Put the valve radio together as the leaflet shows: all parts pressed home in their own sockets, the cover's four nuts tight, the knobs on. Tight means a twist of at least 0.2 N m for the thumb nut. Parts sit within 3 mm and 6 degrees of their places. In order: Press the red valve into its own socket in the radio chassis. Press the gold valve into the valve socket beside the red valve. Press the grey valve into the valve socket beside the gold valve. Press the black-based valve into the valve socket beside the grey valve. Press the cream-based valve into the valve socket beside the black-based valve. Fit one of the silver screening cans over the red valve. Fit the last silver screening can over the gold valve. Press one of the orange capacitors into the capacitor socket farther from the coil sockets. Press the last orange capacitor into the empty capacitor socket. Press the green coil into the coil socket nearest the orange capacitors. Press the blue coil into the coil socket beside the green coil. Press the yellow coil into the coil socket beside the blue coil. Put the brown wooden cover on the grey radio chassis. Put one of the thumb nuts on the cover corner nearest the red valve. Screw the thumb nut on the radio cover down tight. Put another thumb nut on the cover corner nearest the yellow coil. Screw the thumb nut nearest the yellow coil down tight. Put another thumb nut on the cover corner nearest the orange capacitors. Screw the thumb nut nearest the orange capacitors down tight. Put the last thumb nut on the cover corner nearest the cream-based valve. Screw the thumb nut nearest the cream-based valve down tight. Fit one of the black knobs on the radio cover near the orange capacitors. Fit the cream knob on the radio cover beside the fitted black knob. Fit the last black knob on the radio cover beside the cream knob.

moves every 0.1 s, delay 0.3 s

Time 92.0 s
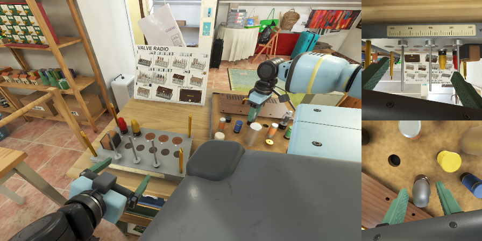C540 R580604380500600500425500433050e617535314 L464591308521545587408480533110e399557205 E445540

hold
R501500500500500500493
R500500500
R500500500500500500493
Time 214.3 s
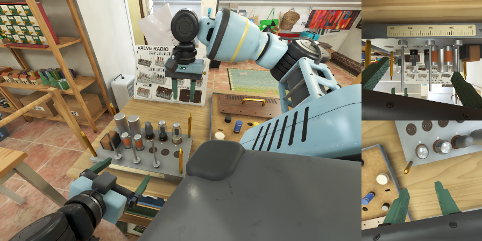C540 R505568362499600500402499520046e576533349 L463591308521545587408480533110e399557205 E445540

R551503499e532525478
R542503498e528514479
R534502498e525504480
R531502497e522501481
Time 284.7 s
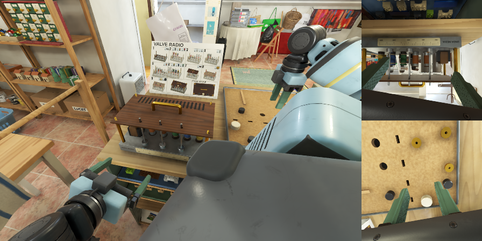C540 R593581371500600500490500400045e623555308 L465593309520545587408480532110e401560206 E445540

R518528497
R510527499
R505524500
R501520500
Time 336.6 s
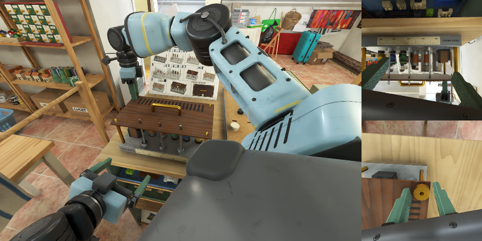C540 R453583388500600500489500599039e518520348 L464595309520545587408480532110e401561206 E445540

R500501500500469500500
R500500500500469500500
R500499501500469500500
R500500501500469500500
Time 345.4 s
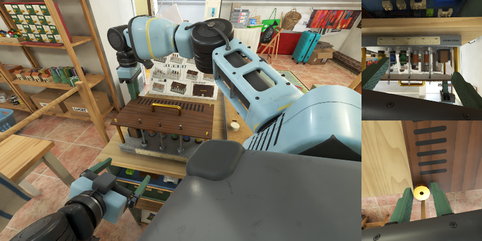C540 R453583388500600500490500400030e520526350 L464595309520545587408480532110e401561206 E445540

R500500500500500500497
hold
R500500500500500500497
hold
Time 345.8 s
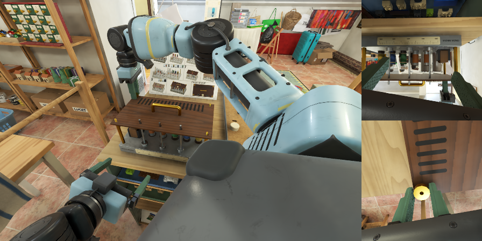C540 R453583388500600500490500400025e520526350 L464595309520545587408480532110e401561206 E445540

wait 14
R500500500500504500500
R500500500500510500500
R500500500500514500500
R500500500500515500500
R500500500500516500500
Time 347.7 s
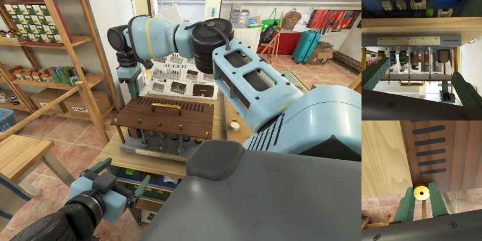C540 R453583388500600500486500401025e520526350 L464595309520545587408480532110e401561206 E445540

R500500500500516500500
R500500500500516500500
R500500500500515500500
R500500500500515500500
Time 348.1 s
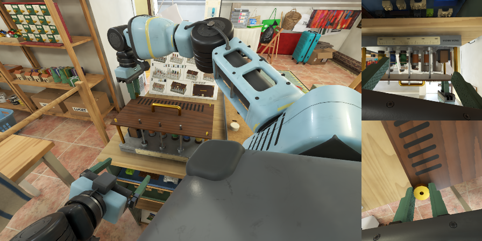C540 R453583388500600500464500407025e520525350 L464595309520545587408480532110e401561206 E445540

R500500500500516500500
R500500500500516500500
R500500500500515500500
R500500500500515500500
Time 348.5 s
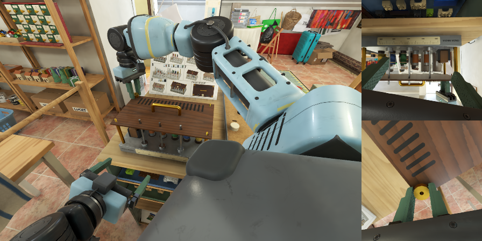C540 R453583388500600500443500418025e520525350 L464595309520545587408480532110e401561206 E445540

R500500500500516500500
R500500500500516500500
R500500500500515500500
R500500500500515500500
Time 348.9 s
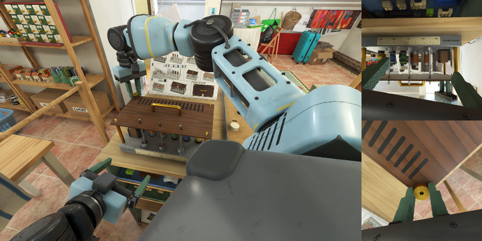C540 R453583388500600500426500433025e519524350 L464595309520545587408480532110e401561206 E445540

R500500500500516500500
R500500500500512500500
hold
R500500500500501500500
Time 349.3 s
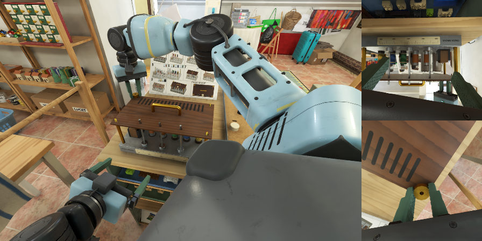C540 R453583388500600500412500452025e519524350 L464595309520545587408480532110e401561206 E445540

hold
hold
R500500500500508500500
R500500500500521500500
R500500500500531500500
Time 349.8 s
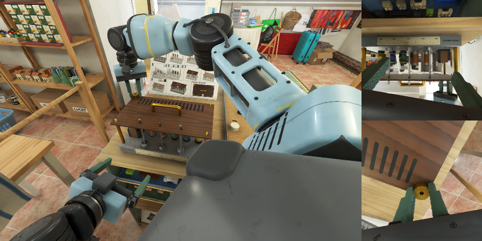C540 R453583388500600500409500459025e519524349 L464595309520545587408480532110e401561206 E445540

R500500500500534500500
R500500500500534500500
R500500500500534500500
R500500500500535500500
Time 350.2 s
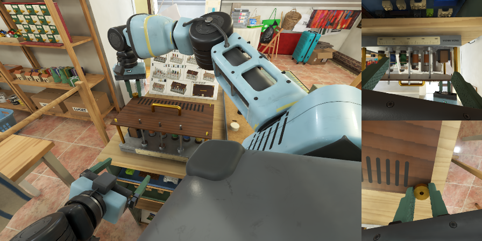C540 R453583388500600500400500491025e519523349 L464595309520545587408480532110e401561206 E445540

R500500500500535500500
R500500500500534500500
R500500500500534500500
R500500500500535500500
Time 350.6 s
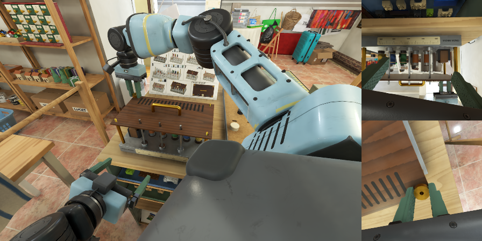C540 R453583388500600500409500541025e519522349 L464595309520545587408480532110e401561206 E445540

R500500500500535500500
R500500500500534500500
R500500500500534500500
R500500500500534500500
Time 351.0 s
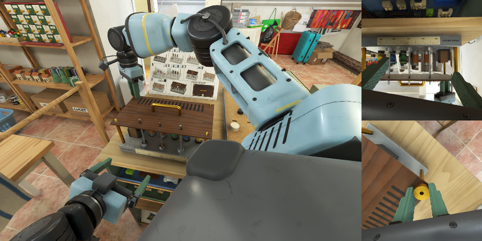C540 R453583388500600500441500581025e518520348 L464595309520545587408480532110e401561206 E445540

R500500500500527500500
R500500500500513500500
hold
hold
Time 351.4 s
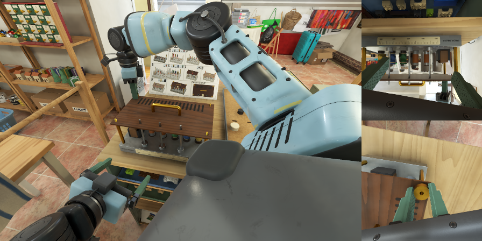C540 R453583388500600500486500599025e518519347 L464595309520545587408480532110e401561206 E445540

R500500500500500500514
hold
hold
hold
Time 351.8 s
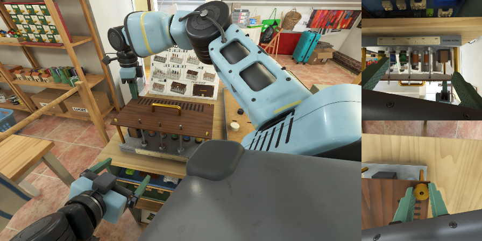C540 R453583388500600500493500600025e518519347 L464595309520545587408480532110e401561206 E445540

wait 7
R500500500500493500500
R500500500500481500500
R500500500500472500500
R500500500500469500500
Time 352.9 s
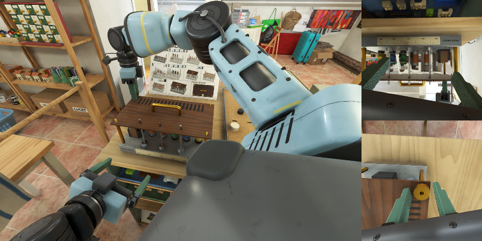C540 R453583388500600500492500600039e518519347 L464595309520545587408480532110e401561206 E445540

R500500500500469500500
R500500500500469500500
R500500500500469500500
R500500500500469500500
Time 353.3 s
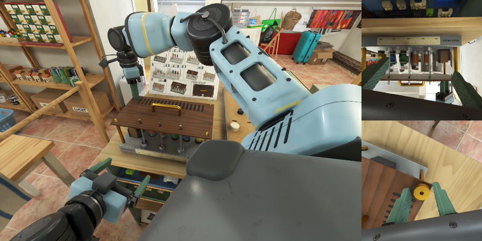C540 R453583388500600500453500588039e518520348 L464595309520545587408480532110e401561206 E445540

R500500500500469500500
R500500500500469500500
R500500500500469500500
R500500500500468500500
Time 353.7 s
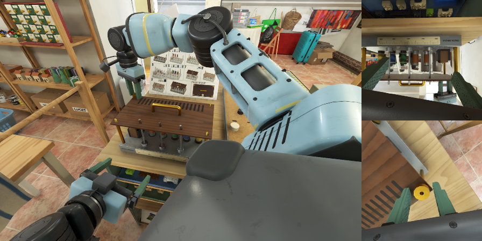C540 R453583388500600500418500558039e519521348 L464595309520545587408480532110e401561206 E445540

R500500500500468500500
R500500500500469500500
R500501500500469500500
R500500500500469500500
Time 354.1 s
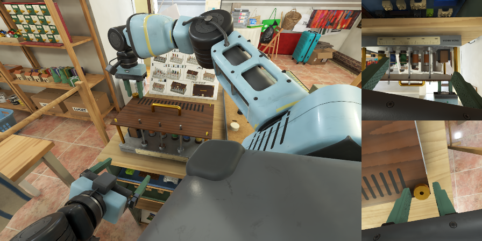C540 R453583388500600500401500515039e519522349 L464595309520545587408480532110e401561206 E445540

R500500500500469500500
R500500500500469500500
R500500500500469500500
R500500500500469499500
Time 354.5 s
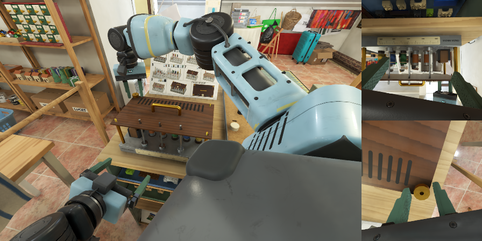C540 R453583388500600500405500469039e519523349 L464595309520545587408480532110e401561206 E445540

R500500500500469499500
R500500500500469500500
R501500500500469500500
R501500500500469500500
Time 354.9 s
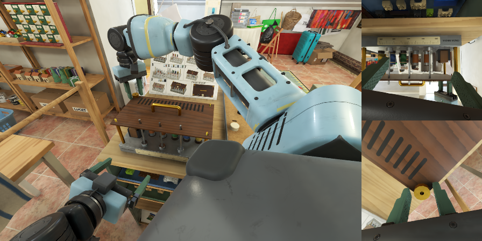C540 R453583388501600500429500429039e519524350 L464595309520545587408480532110e401561206 E445540

R500500500500469500500
R499500500500469500500
R500500500500469500500
R500500500500476500500
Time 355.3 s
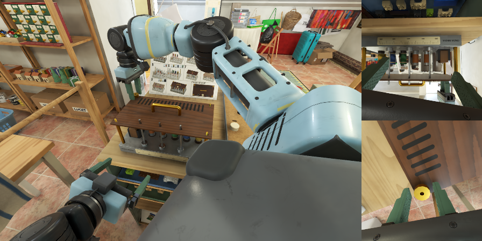C540 R453583388500600500468500405039e520525350 L464595309520545587408480532110e401561206 E445540

R500500500500488500500
hold
hold
hold
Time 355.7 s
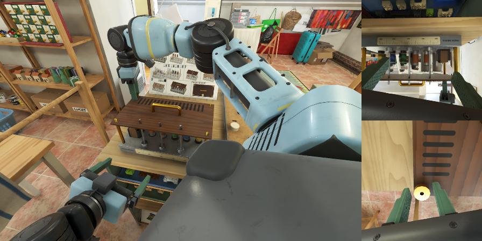C540 R453583389500600500506500400039e520526350 L464595309520545587408480532110e401561206 E445540

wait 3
R499500499500500500497
hold
R500500500
R500500500500500500497
hold
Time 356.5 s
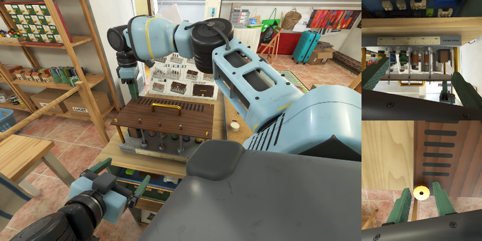C540 R453583388500600500507500400036e520526350 L464595309520545587408480532110e401561206 E445540

R500500500500500500497
hold
R500500500500500500497
hold
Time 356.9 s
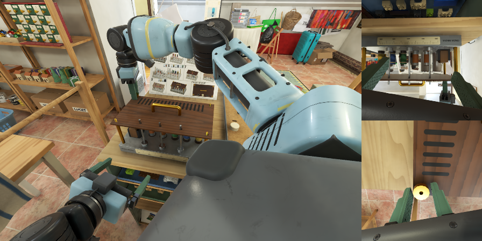C540 R453583388500600500507500400030e520526350 L464595309520545587408480532110e401561206 E445540

R500500500500500500497
hold
R500500500500500500497
hold
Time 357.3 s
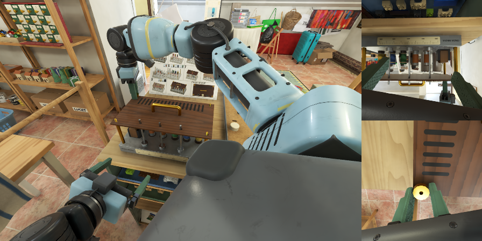C540 R453583388500600500507500400025e520526350 L464595310520545587408480532110e401561206 E445540

hold
hold
hold
hold
R500500500500500500497
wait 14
R500500500500509500500
R500500500500525500500
R500500500500536500500
R500500500500540500500
R500500500500540500500
